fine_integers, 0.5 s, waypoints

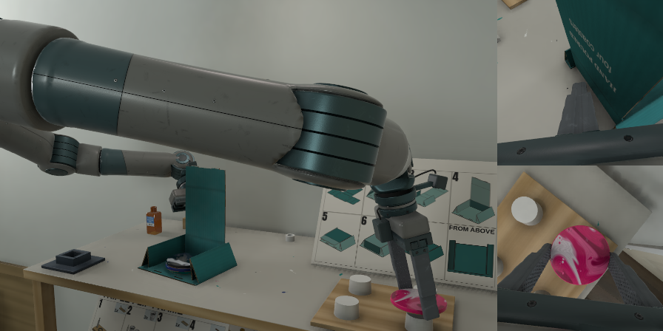R 675 -517 65, 19 -16 -97, -63 -77 0, 93. L 666 57 41, -16 -69 -71, -97 22 0, 0. Base. Camera -81 -884 421, 68 72 -15, 73 -69 -1
67504,-51697,6544,28586,-10212,3521,9330,66627,5668,4111,15300,-19194,6316,0,0,0,0

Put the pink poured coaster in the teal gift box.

65018,-38325,10544,28621,-10246,3503,8636,66599,5775,4127,15227,-19207,6269,45,-7,10,5
